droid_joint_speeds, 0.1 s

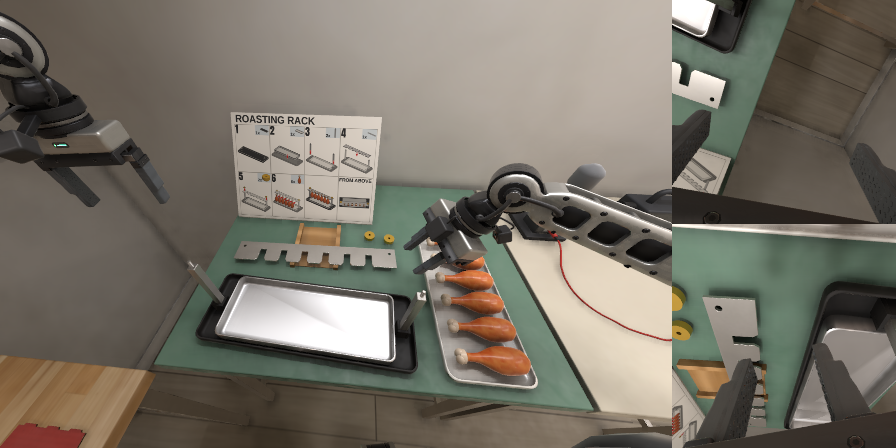R joints 44 64 -51 120 -95 73 129, 383 -190 115, 9 44 -90, -98 -10 -15, 45. L joints 96 62 -83 95 -86 102 -146, 450 337 251, 0 0 -100, 0 100 0, 110. Torso joints 483. Base. Head -4 46. Camera 121 -6 498, 69 -5 -72, -7 -100 0

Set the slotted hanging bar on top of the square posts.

[0.89, -1.02, -0.40, -1.14, -0.49, 1.00, -0.82, 0.59, 0.00, 0.00, 0.00, 0.00, 0.00, 0.00, 0.00, 0.00, 0.000, 0.000, 0.000, 0.00, 0.00, 0.00]
